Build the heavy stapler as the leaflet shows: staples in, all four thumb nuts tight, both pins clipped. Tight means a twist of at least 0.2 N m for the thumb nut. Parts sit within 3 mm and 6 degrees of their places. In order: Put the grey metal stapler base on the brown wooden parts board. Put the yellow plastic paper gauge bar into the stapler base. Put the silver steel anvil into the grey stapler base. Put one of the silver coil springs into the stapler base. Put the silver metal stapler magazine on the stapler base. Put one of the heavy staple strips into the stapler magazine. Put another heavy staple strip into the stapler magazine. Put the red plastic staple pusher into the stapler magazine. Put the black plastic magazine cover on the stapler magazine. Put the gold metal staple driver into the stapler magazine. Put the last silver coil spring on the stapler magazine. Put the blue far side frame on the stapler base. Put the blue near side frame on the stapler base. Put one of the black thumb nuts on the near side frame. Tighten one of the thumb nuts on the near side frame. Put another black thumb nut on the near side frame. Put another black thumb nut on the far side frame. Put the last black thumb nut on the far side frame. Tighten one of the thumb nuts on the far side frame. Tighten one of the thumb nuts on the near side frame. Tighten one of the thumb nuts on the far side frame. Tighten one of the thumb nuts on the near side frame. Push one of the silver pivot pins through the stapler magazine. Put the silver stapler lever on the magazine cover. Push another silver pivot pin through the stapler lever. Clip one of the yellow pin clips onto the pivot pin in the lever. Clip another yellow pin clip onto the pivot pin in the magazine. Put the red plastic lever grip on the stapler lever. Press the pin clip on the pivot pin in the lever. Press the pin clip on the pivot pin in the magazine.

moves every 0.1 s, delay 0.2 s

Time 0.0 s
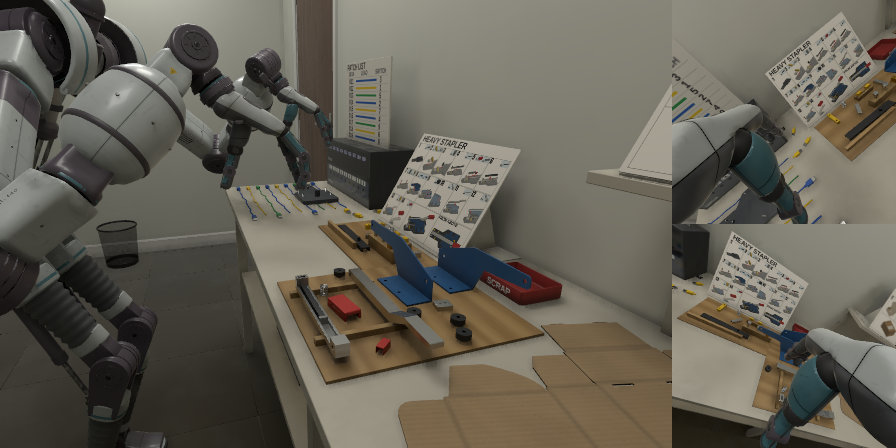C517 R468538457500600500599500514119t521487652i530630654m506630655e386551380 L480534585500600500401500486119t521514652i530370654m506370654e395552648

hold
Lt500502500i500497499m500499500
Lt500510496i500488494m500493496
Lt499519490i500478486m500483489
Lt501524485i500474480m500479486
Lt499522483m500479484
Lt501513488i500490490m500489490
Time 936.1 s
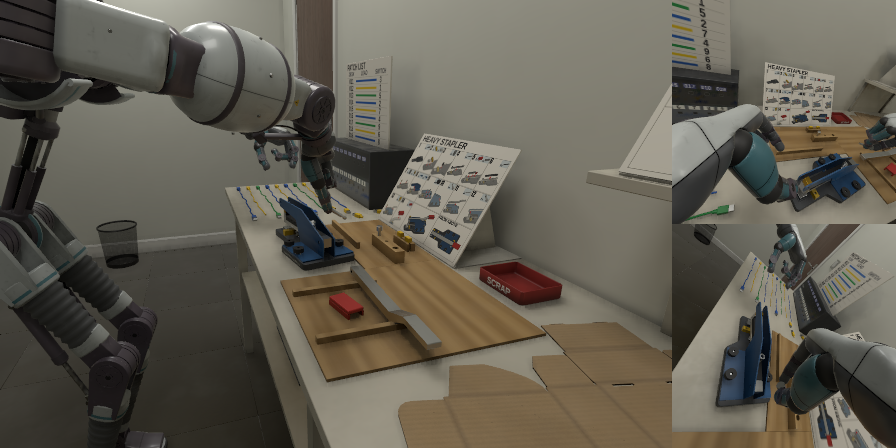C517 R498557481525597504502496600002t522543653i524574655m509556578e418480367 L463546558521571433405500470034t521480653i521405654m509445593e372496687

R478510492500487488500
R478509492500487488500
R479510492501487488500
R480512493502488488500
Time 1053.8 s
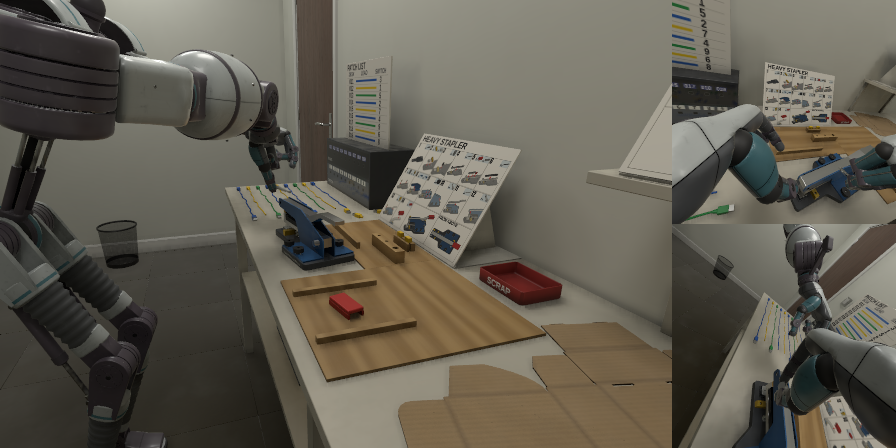C517 R462553518519597516487486598001t522543653i524574655m509555579e427495375 L463546558521571433405500470034t521480653i521405654m509445593e371496687

R481516511506489490500
R486521512508490490500
R491524513510491492500
R495525514511493493500
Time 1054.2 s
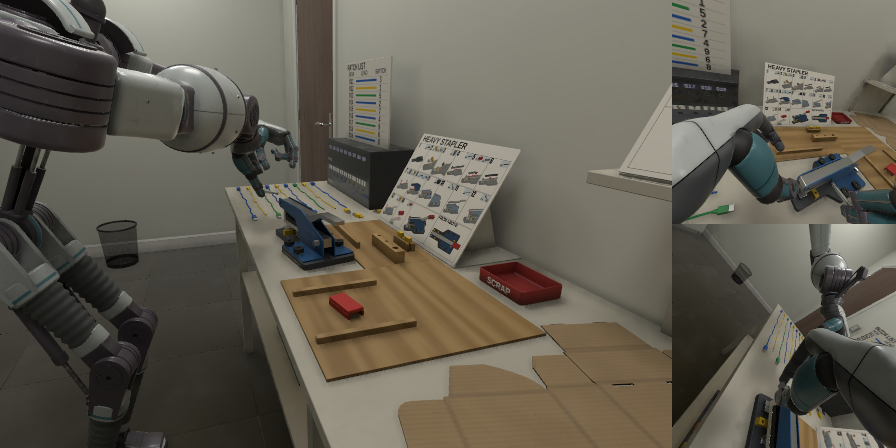C517 R453557522530592526469484594001t522543653i524574655m509555579e426498375 L463546558521571433405500470034t521480653i521405654m509445593e372496687

R498521511509495495500
R499514507507497496500
R500507503
hold
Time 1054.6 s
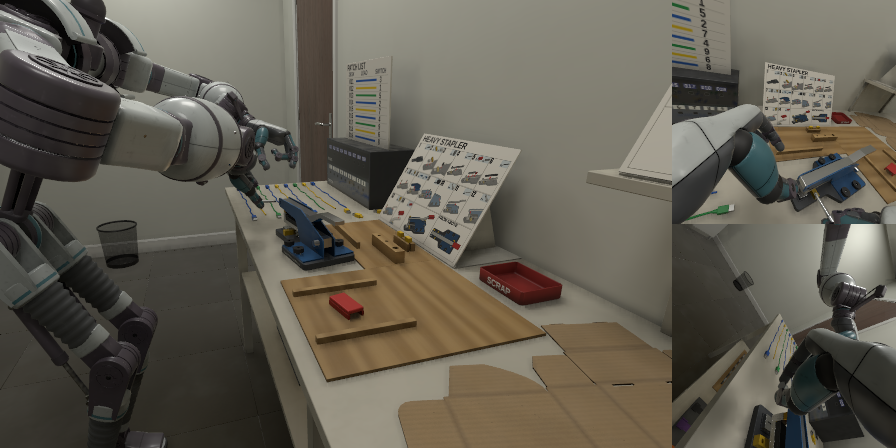C517 R451567528536584541458475587001t522543653i524574655m509555579e424505375 L463546558521571433405500470034t521480653i521405654m509445593e372496687

hold
hold
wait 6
R501499500500500499500
R502499501
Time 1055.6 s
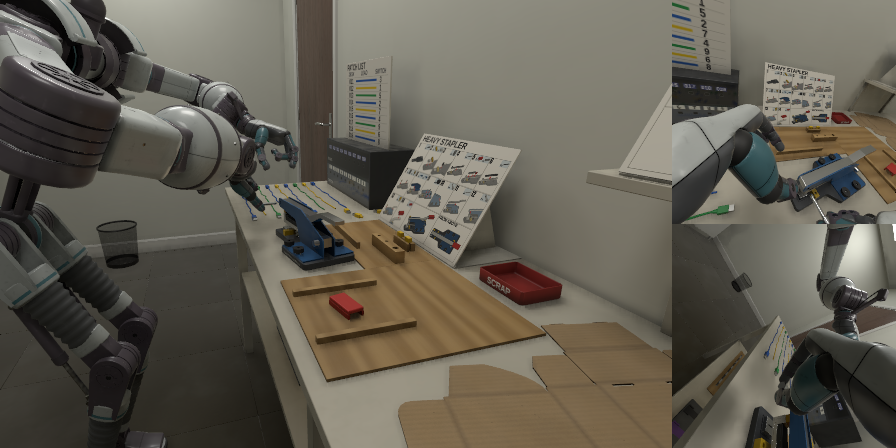C517 R451568529537582544456473586001t522543653i524574655m509555579e424506375 L463546558521571433405500470034t521480653i521405654m509445593e372496687

R502500501501500499500
R502501501501500499500
R502501501501501499500
R502501501501501498500
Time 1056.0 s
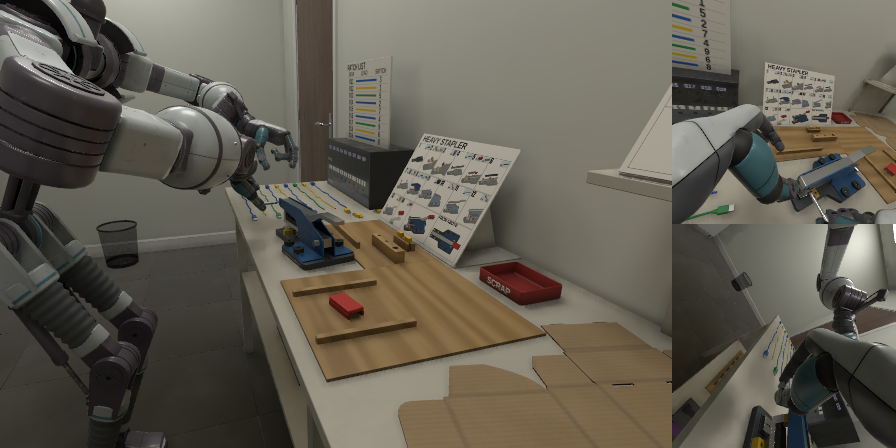C517 R452568529538581545456473586001t522543653i524574655m509555579e424506375 L463546558521571433405500470034t521480653i521405654m509445593e372496687

R502501501
hold
hold
hold
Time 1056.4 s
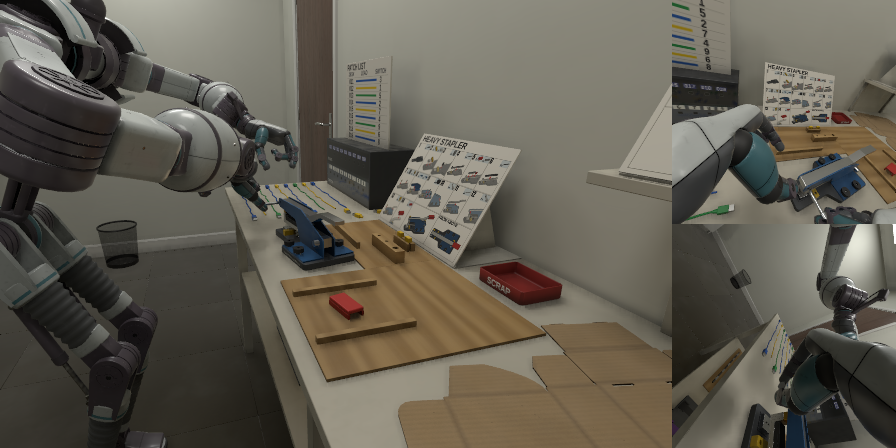C517 R453568530540580545456473586001t522543653i524574655m509555579e424507375 L463546558521571433405500470034t521480653i521405654m509445593e372496687

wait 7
R501499500
hold
hold
R501500501
R502501501
R503501501
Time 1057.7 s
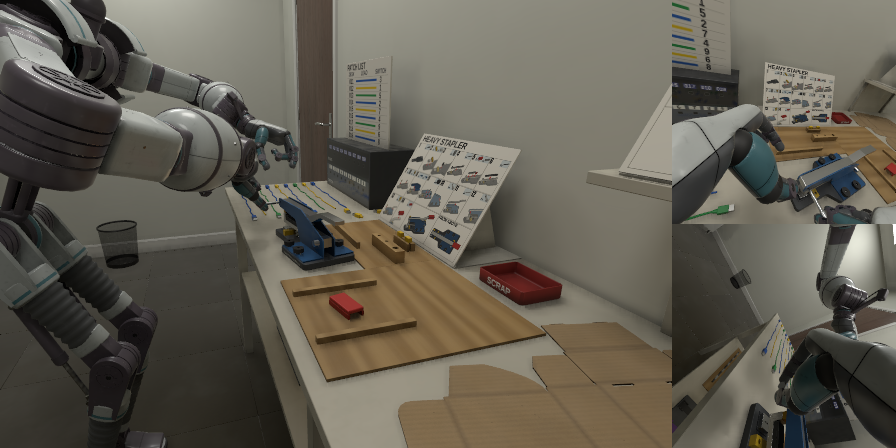C517 R453568530540580545456473586001t522543653i524574655m509555579e424507375 L463546558521571433405500470034t521480653i521405654m509445593e372496687

hold
R502500501
R502500501
R502500501
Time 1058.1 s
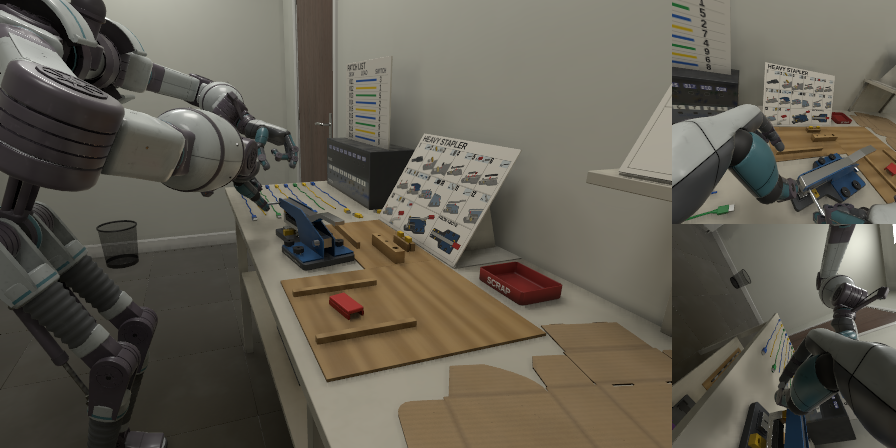C517 R454568530540580545456473586001t522543653i524574655m509555579e424507376 L463546558521571433405500470034t521480653i521405654m509445593e372496687

R502500501
R502500501
R502500501
R502500501
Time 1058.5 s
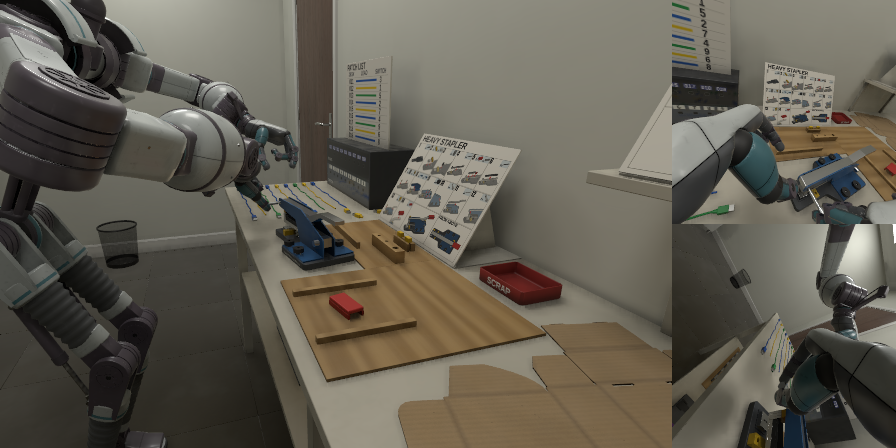C517 R455568531540580545456473586001t522543653i524574655m509555579e425507376 L463546558521571433405500470034t521480653i521405654m509445593e372496687

R502500501
R502500501
R501500501
R501500501
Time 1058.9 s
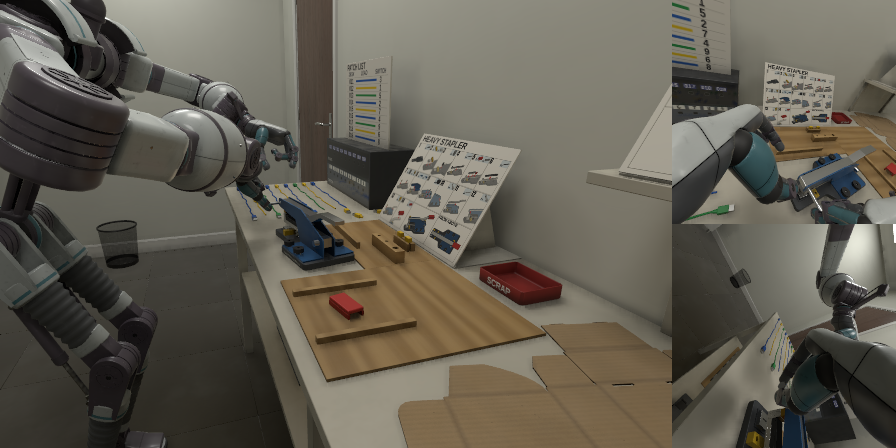C517 R456569531540580545456473586001t522543653i524574655m509555579e425508377 L463546558521571433405500470034t521480653i521405654m509445593e372496687

R501500501
R502499501e502497502
R502499501
R502499501
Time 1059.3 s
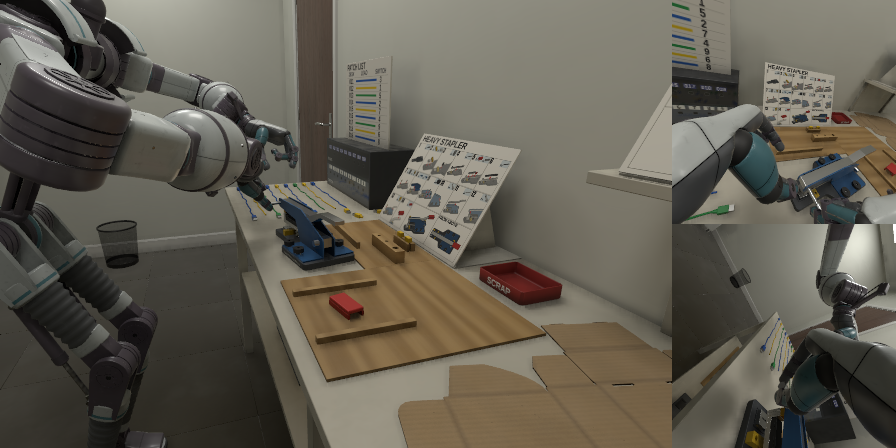C517 R456569531540580545456473586001t522543653i524574655m509555579e426508377 L463546558521571433405500470034t521480653i521405654m509445593e372496687

R502501501
R503500501
R504499501
R504499501
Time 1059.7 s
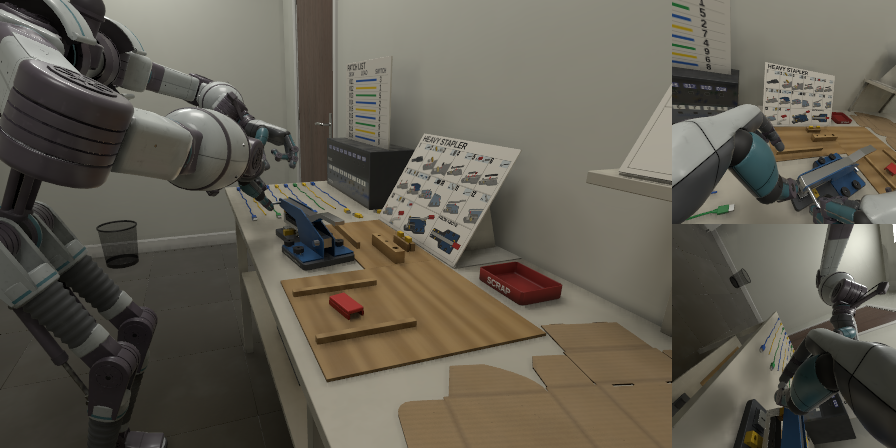C517 R457568532540580545456473586001t522543653i524574655m509555579e426507378 L463546558521571433405500470034t521480653i521405654m509445593e372496687

R504500501500501499500
R503501501
R502500501t498508498i501492498m500501499
hold
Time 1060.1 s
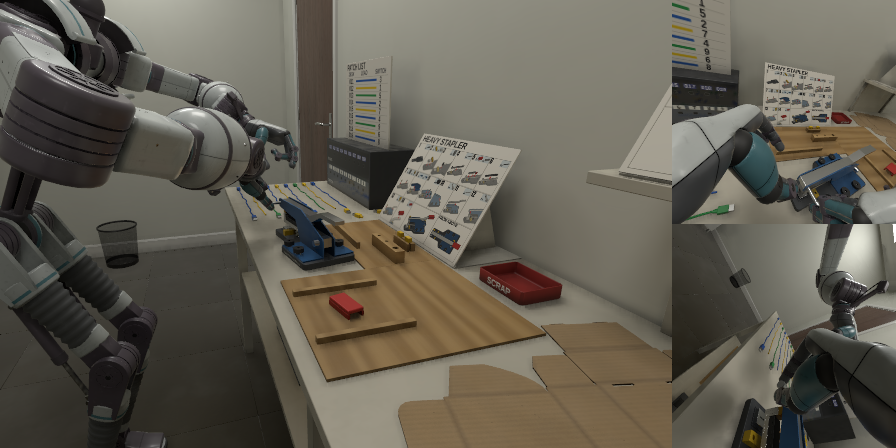C517 R457568532540580545456474586000t523544653i524573655m509555579e427507378 L463546558521571433405500470034t521480653i521405654m509445593e371496687

hold
Rt499507498i501492498
hold
hold
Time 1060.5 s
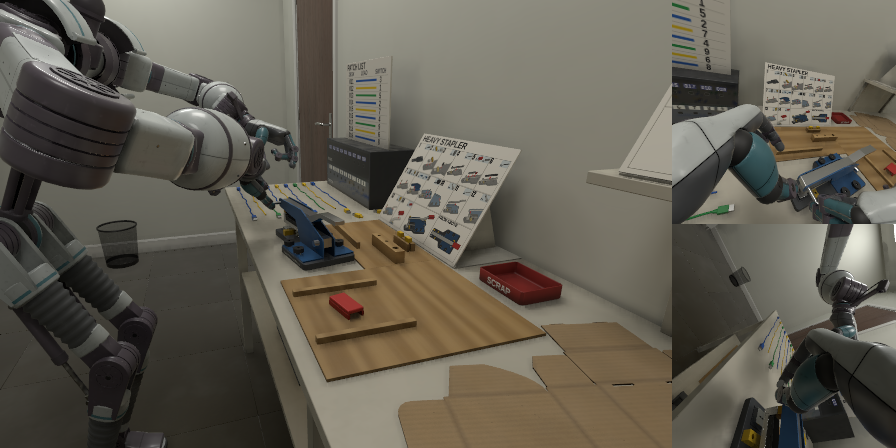C517 R458568532541580545457474586000t522546653i524571654m509556578e427507378 L463546558521571433405500470034t521480653i521405654m509445593e372496687

hold
hold
hold
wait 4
R501500501
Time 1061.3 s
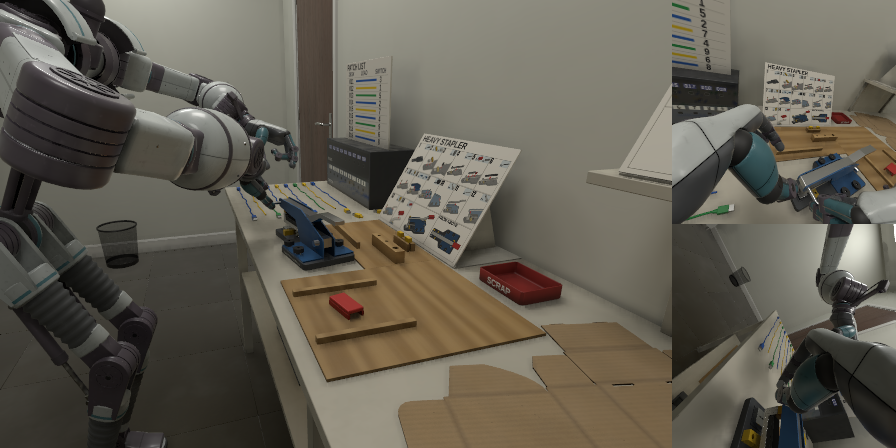C517 R458568532541580545457474586000t521546653i524570654m509556578e427507378 L463546558521571433405500470034t521480653i521405654m509445593e371496687

hold
R501501502
hold
R501500502
hold
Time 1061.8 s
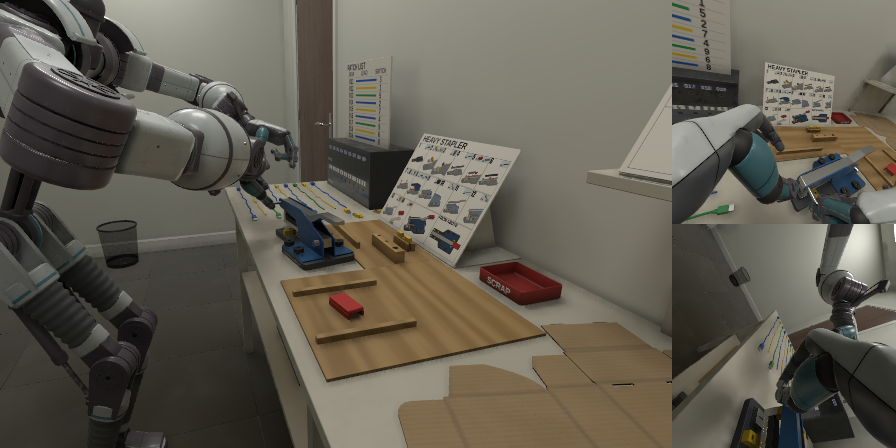C517 R458568533541580545457474586000t521546653i524570655m509556578e427508378 L463546558521571433405500470034t521480653i521405654m509445593e372496687

R499500501
Rt501508498
R500500501
R500500501
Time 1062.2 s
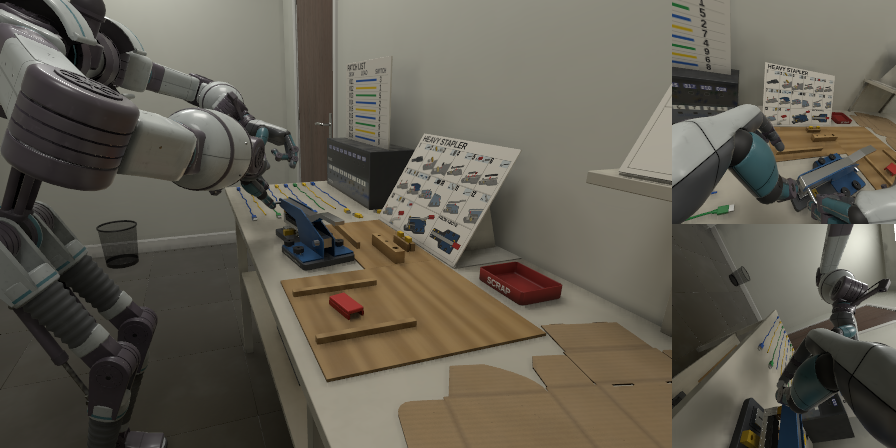C517 R458568533541580545457474586000t521546653i524570655m509556578e427508379 L463546558521571433405500470034t521480653i521405654m509445593e372496687

hold
R499500502
hold
hold
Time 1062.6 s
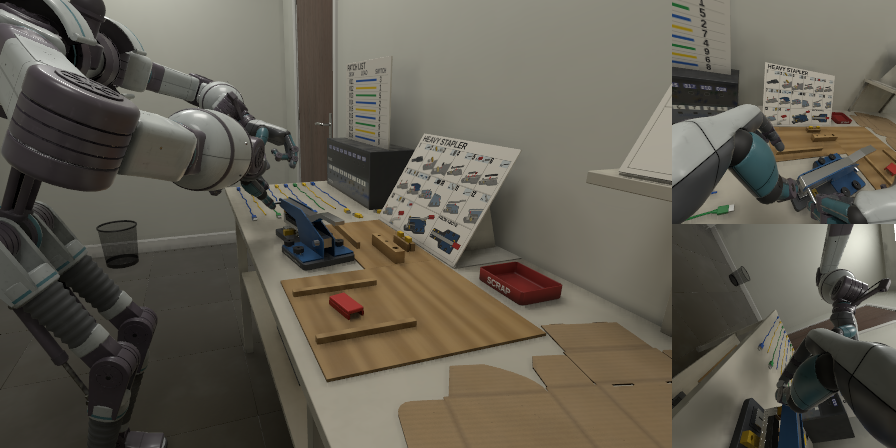C517 R458568533541580545457474586000t521546653i524571655m509556578e427508379 L463546558521571433405500470034t521480653i521405654m509445593e372496687

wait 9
R500500500
R501501500
R501500499
hold
hold
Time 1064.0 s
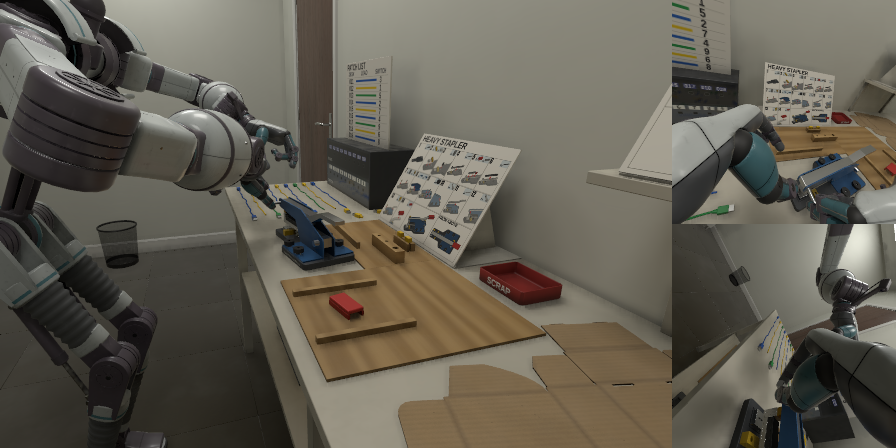C517 R458568533541580545457474586000t522546653i524571655m509556578e428508379 L463546558521571433405500470034t521480653i521405654m509445593e372496687

R501500499
hold
hold
R501500500
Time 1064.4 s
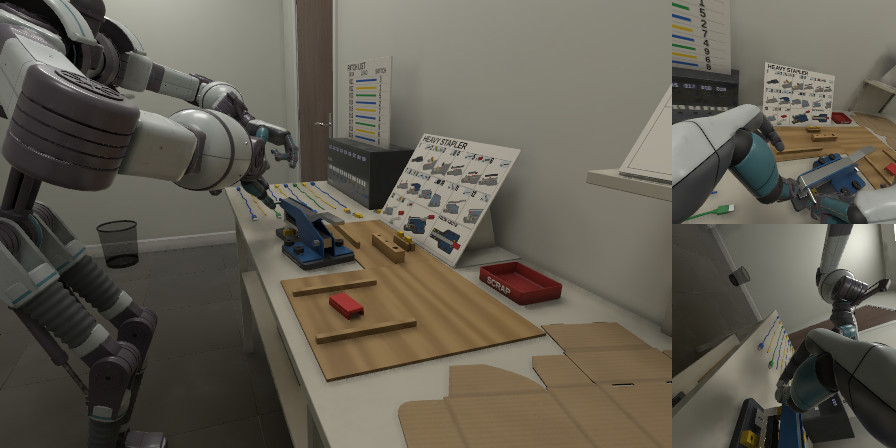C517 R458568533541580545457474586000t522546653i524571655m509556578e427508379 L463546558521571433405500470034t521480653i521405654m509445593e371496687

hold
R502500499
hold
hold
R501500500
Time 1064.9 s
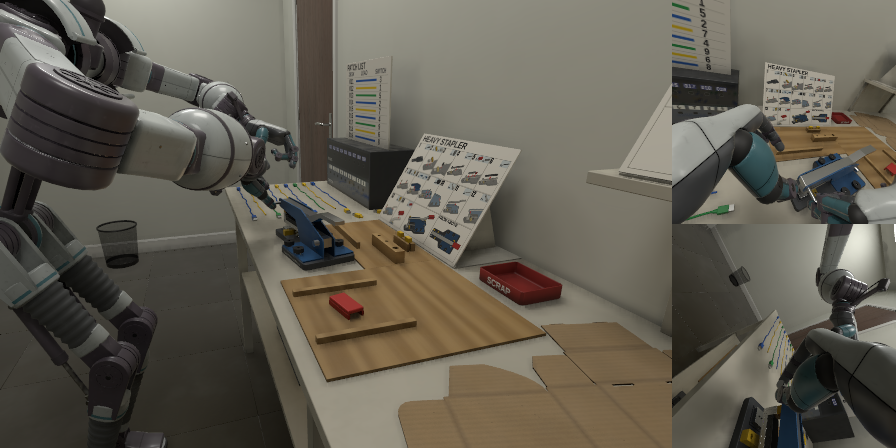C517 R458568533541580545457474586000t522546653i524571655m509556578e427508379 L463546558521571433405500470034t521480653i521405654m509445593e371496687

hold
hold
R501500499
hold
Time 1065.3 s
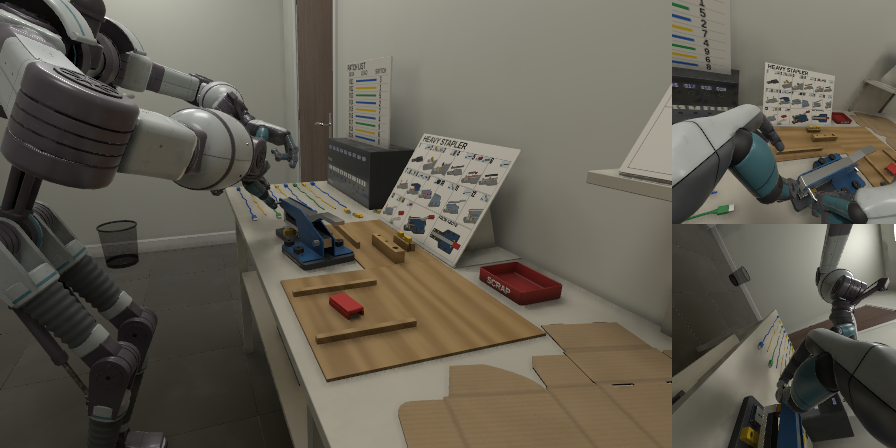C517 R459568533541580545457474586000t521546653i524571655m509556578e427507379 L463546558521571433405500470034t521480653i521405654m509445593e372496687

R502500500
Rt502507498
R501500501
hold
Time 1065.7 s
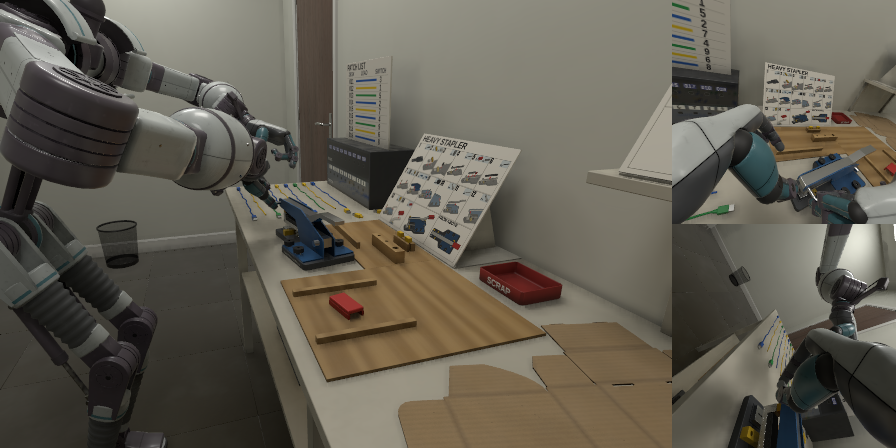C517 R459568533541580545457474586000t520546653i524571655m509556578e427507379 L463546558521571433405500470034t521480653i521405654m509445593e371496687

hold
hold
hold
hold
hold
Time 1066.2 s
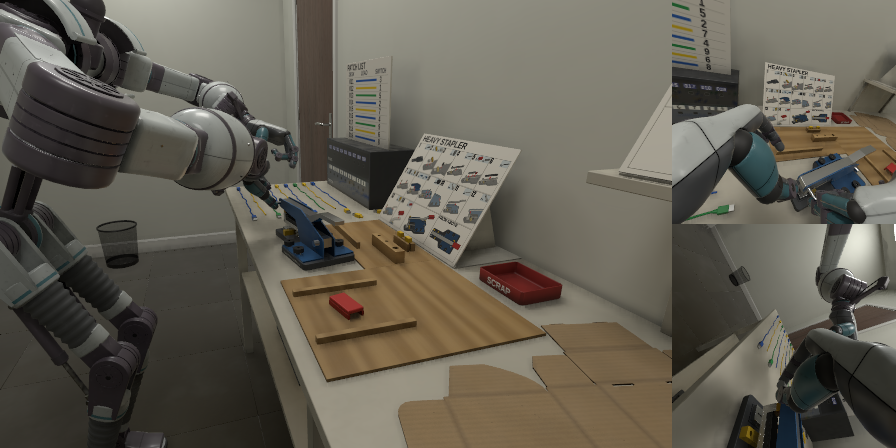C517 R459568533541580545457474586000t521546653i524571655m509556578e428507379 L463546558521571433405500470034t521480653i521405654m509445593e372496687

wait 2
Rt503507498
hold
R500500501
R501500501
R501500501
R501500501
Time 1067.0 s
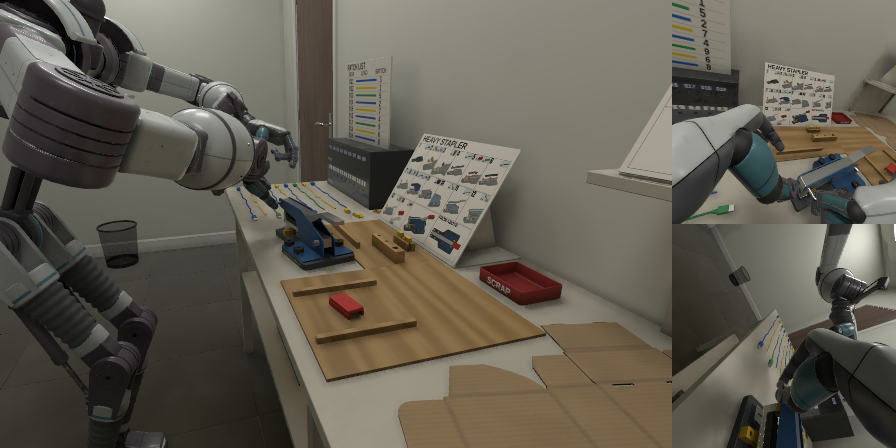C517 R459568533541580545457474586000t521546653i524571655m509556578e428507379 L463546558521571433405500470034t521480653i521405654m509445593e372496687

hold
R501501502
hold
R501500501
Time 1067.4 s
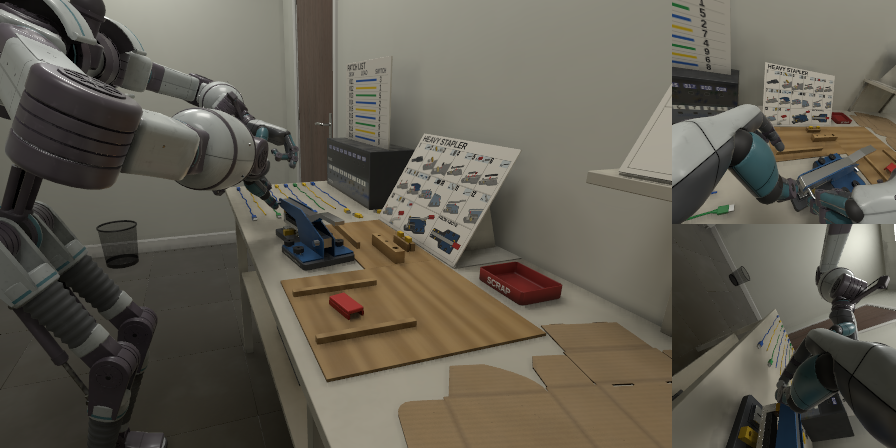C517 R460568533541580545457474586000t522546653i524571655m509556578e428508379 L463546558521571433405500470034t521480653i521405654m509445593e372496687

R501500501
R502500501
hold
R502500500
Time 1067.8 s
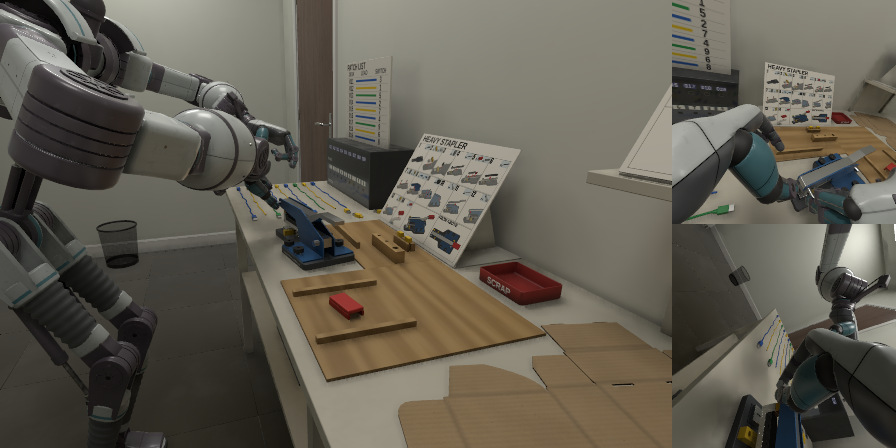C517 R460568534541580545457474586000t522546653i524571655m509556578e429508380 L463546558521571433405500470034t521480653i521405654m509445593e372496687

R502500501
R502500501
R502500501
R502500500
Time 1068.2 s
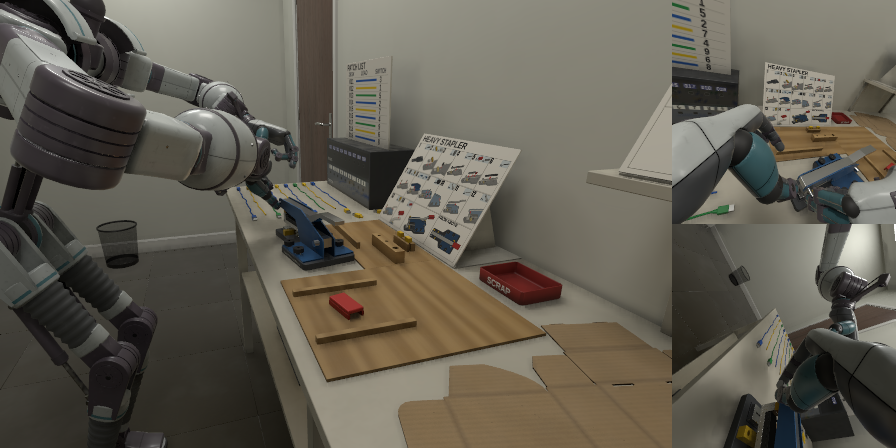C517 R461569534541580545457474586000t522546653i524571655m509556578e429508380 L463546558521571433405500470034t521480653i521405654m509445593e372496687

R502500500
R502500500
R502500501
hold
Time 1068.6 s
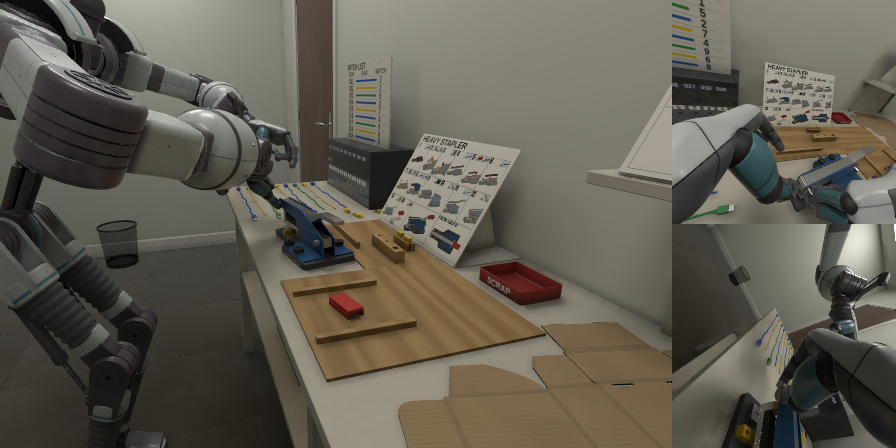C517 R462568534541580545456474586000t522546653i524571655m509556578e429508381 L463546558521571433405500470034t521480653i521405654m509445593e372496687

hold
hold
hold
hold
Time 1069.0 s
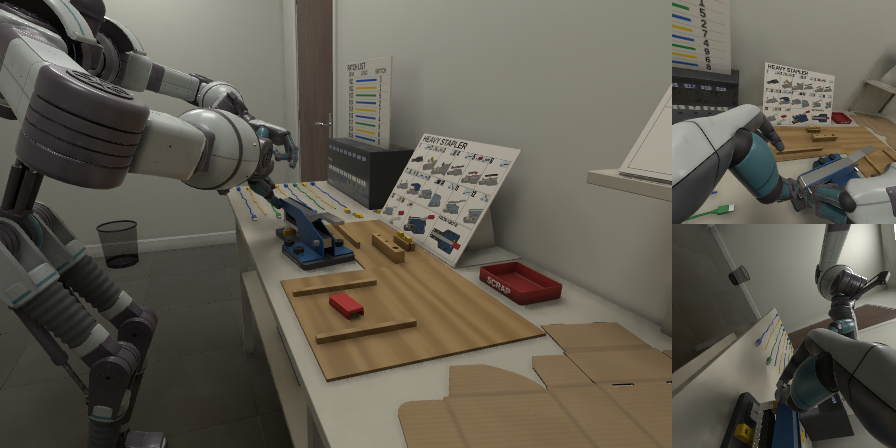C517 R462568535541580545457474586000t522546653i524571655m509556578e430508381 L463546558521571433405500470034t521480653i521405654m509445593e372496687

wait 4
Rt501504499i501496499
Rt500501500i500499500
Rt500499500i500501500
hold
Rt500499500i500501500
Rt500499500i500501500
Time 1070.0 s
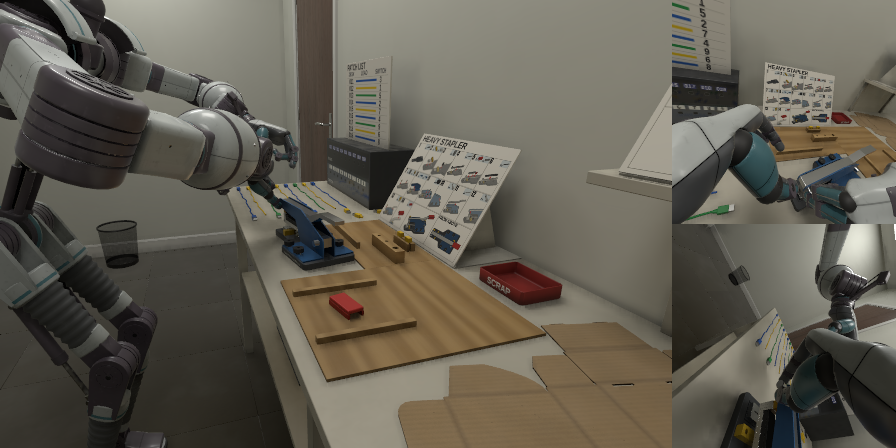C517 R462568535541580545457474586000t522545653i524572655m509556578e430508381 L463546558521571433405500470034t521480653i521405654m509445593e372496687

Rt500495500i499505500
Rt500491500i499508500m500499506
Rt499490500i499506500m500499505
Rt499494500m500499510
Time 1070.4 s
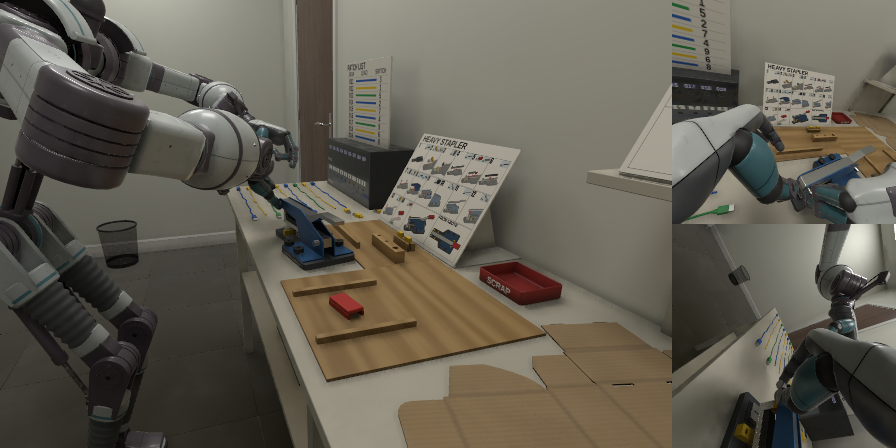C517 R462568535541580545457474586002t522542653i524575655m509556578e430508381 L463546558521571433405500470034t521480653i521405654m509445593e372496687

Rt499499500m500500506
Rm500501505
Rm500500503
Rm500500503
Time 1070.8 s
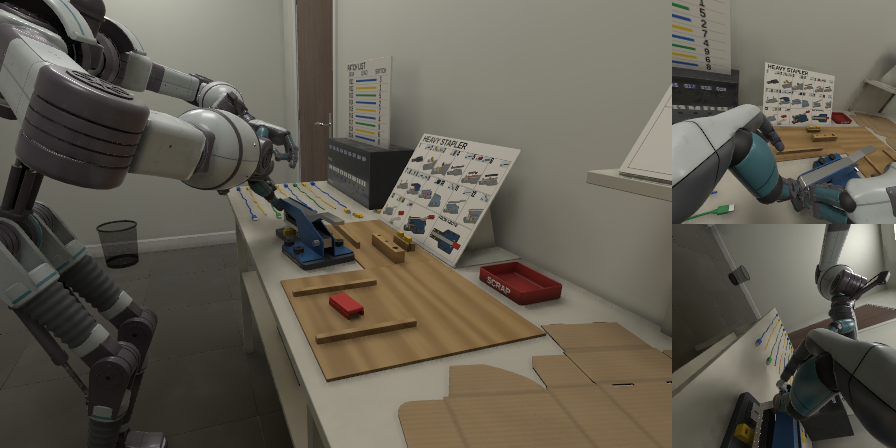C517 R462568535541580545457474586011t522535653i523580655m509555588e430508381 L463546558521571433405500470034t521480653i521405654m509445593e372496687

hold
R499500500t499501500m500500502
R498500499m500500502
R497500498
R496500497
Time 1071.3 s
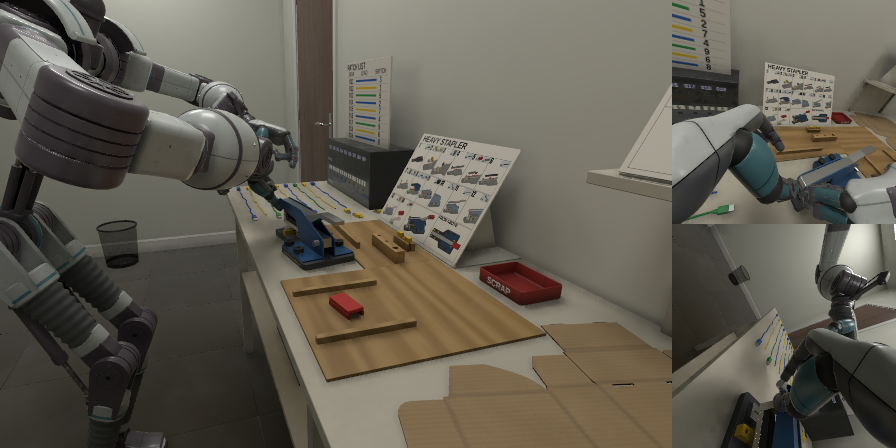C517 R462568535541580545457474586010t521536653i523580655m509555592e430508381 L463546558521571433405500470034t521480653i521405654m509445593e371496687

R495500498
R496500498t501500500
R497500499
hold
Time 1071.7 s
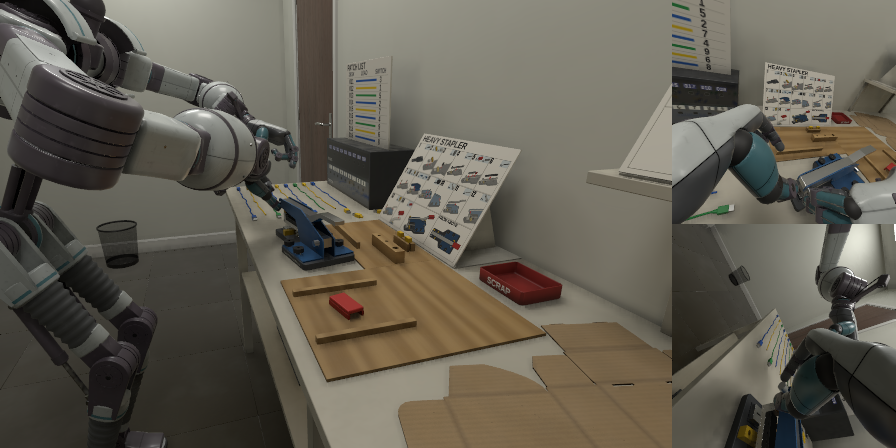C517 R460568534541580545457474586010t521537653i523580655m509555593e428508380 L463546558521571433405500470034t521480653i521405654m509445593e372496687

hold
R499500500
hold
hold
hold
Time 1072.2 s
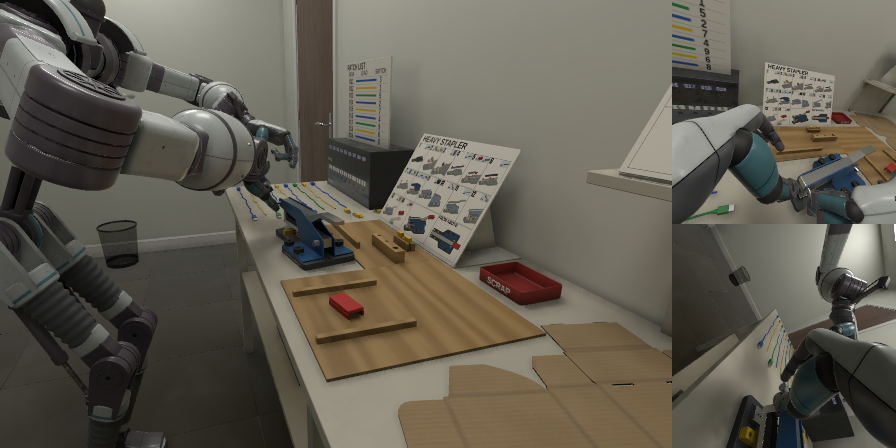C517 R460568533541580545457474586010t522537653i523580655m509555593e428508379 L463546558521571433405500470034t521480653i521405654m509445593e371496687

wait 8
Rt500503500i501496500
Rt500505500i501495500
Ri501495500
Rt499504500i500495500
Rt499504500i500495500
Rt500501500i500499500
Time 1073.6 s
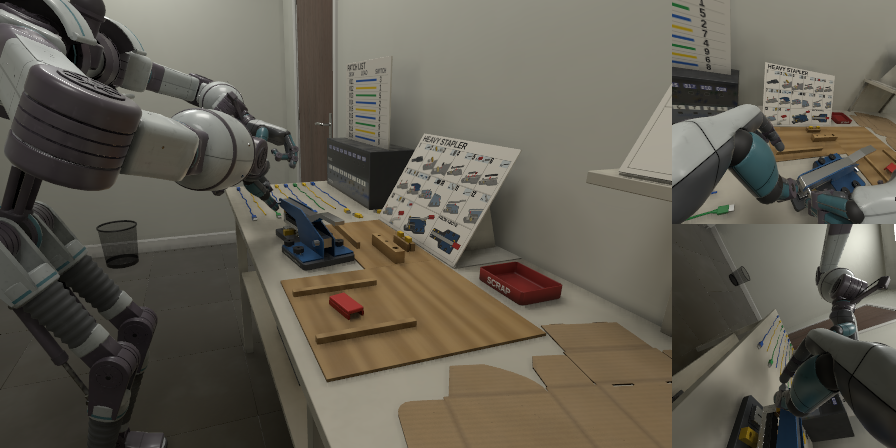C517 R459568533541580545457474586004t522541653i524575655m509555593e428508379 L463546558521571433405500470034t521480653i521405654m509445593e372496687

Rt501504498i501496498m500500499
Rt501507497i501493497m500499496
Rt501508497i501492497
Rm500500496
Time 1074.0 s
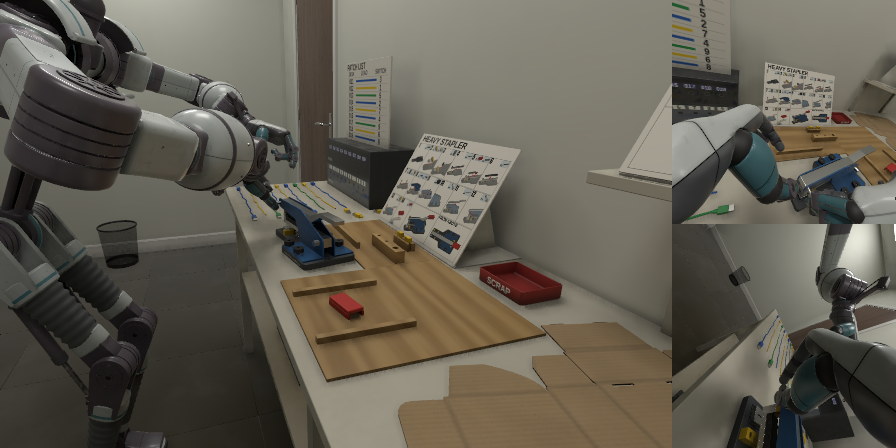C517 R459568533541580545457474586002t521542653i524574655m509555593e428508379 L463546558521571433405500470034t521480653i521405654m509445593e372496687

Rt501508498i501492498m500500496
Rm500500496
Rm500500496
Rm500500496
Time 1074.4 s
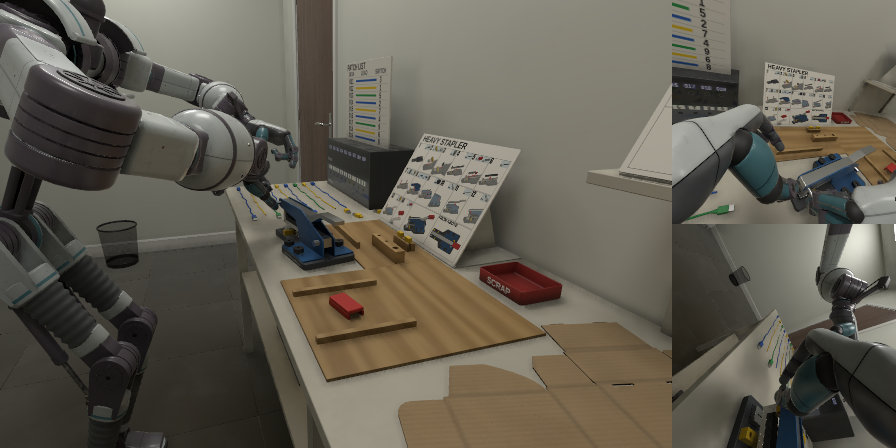C517 R459568533541580545457474586001t522542653i524573655m509554587e428508379 L463546558521571433405500470034t521480653i521405654m509445593e372496687

hold
R501500501m500500496
Rt501505499i501496499
R501500501t500503499i500498499m500501498
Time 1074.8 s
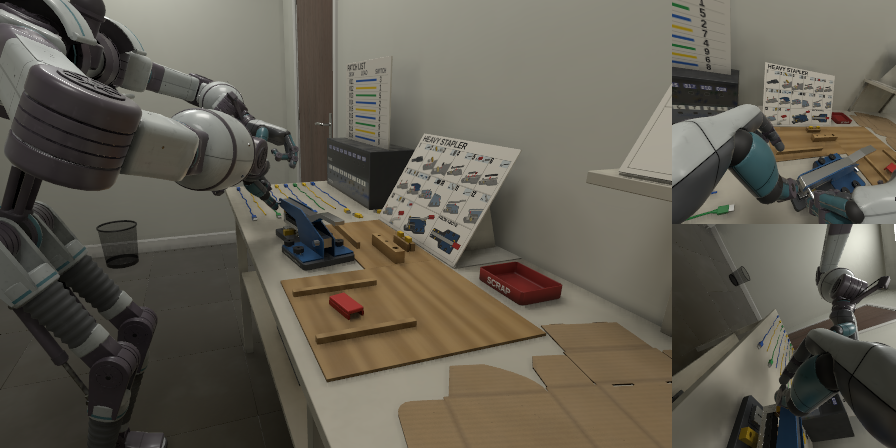C517 R459568533541580545457474586000t522543653i524573655m509554583e428508379 L463546558521571433405500470034t521480653i521405654m509445593e372496687

Rm500501501
R501499501i500497499m500500502
Rm500500503
hold
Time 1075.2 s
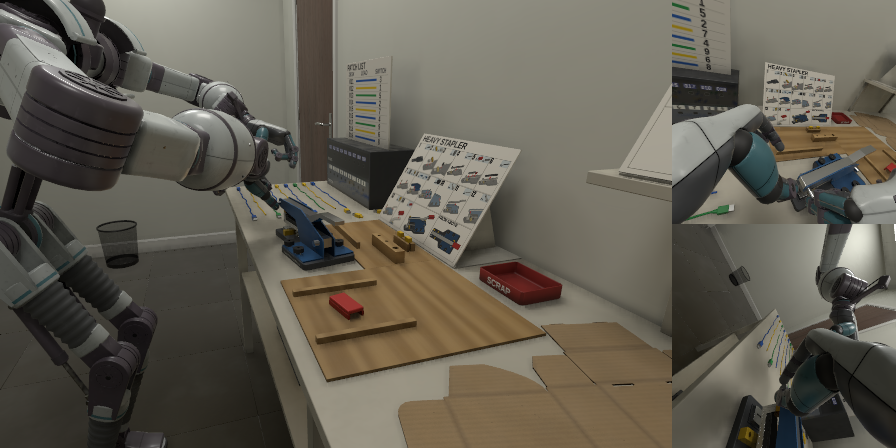C517 R460568534541580545457474586002t522542653i524573655m509555581e428508380 L463546558521571433405500470034t521480653i521405654m509445593e372496687

Rt500502500i500498499
Rt500502500i500498499
R501501500t500498501i500501501m500499510
Rt500501501i500501501
Ri500500501
